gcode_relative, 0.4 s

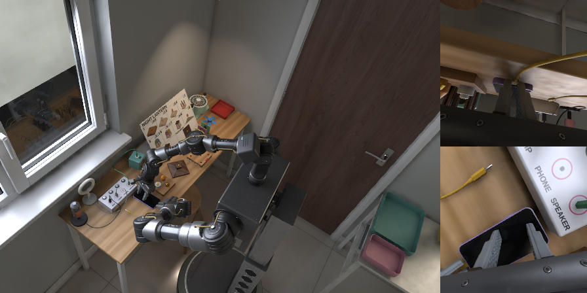R 600 14 26, 11 25 -96, 93 -36 1, 43. L 484 12 18, 76 -6 -65, 8 100 0, 9. Base. Camera -43 867 1744, 19 -63 -76, -88 -46 15

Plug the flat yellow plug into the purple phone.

T1 G91 G1 X0.0 Y0.0 Z0.0 A0.0 B0.0 C0.0 S45.3
T2 G91 G1 X-7.5 Y0.6 Z0.8 A0.0 B0.0 C0.0 S4.6
